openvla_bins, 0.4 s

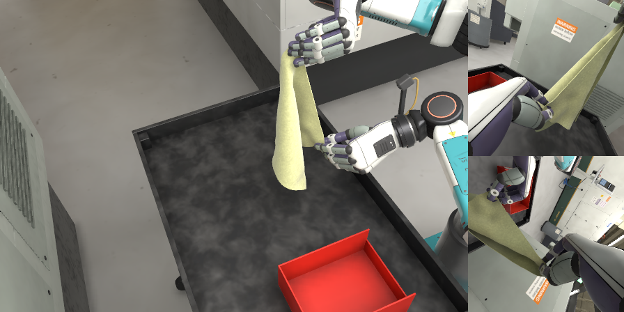R 106 -173 749, -90 42 12, 32 83 -46, 0, tips 17 48 120, 21 62 122, 4 49 124, -13 50 120, -28 52 107. L 181 -24 891, -71 -4 70, 56 -64 53, 0, tips 18 -47 121, 21 -62 122, 3 -49 123, -13 -51 120, -28 -52 107. Camera 1698, -8 -66 -74

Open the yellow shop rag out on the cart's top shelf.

98 144 142 101 165 123 0 128 128 128 128 128 128 128 128 128 128 128 128 128 128 128 110 137 108 95 138 142 0 128 128 128 128 128 128 128 128 128 128 128 128 128 128 128
